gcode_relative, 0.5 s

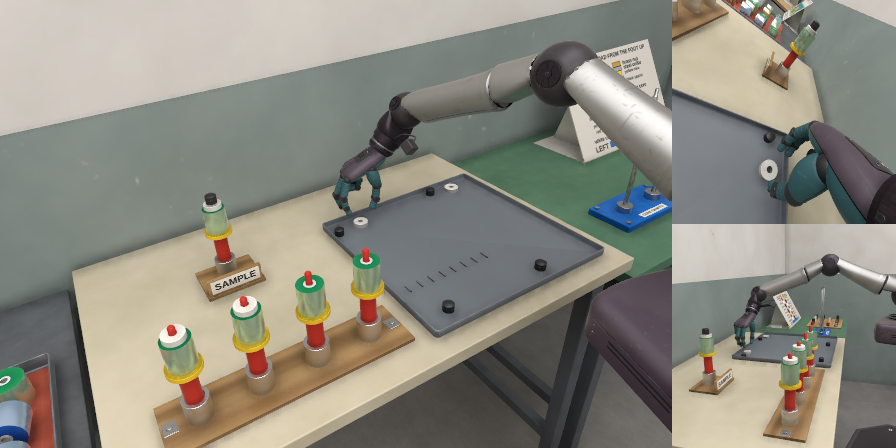R 645 375 54, 0 1 -100, 0 100 1, 43, tips 15 18 125, 24 76 126, 6 76 126, -10 40 66, -22 39 59. Base. Camera -308 597 628, 83 -14 -53, -21 -97 -7

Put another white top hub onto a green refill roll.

G91 G1 X-0.4 Y-1.5 Z-28.1 A0.0 B0.0 C0.0 S43.1
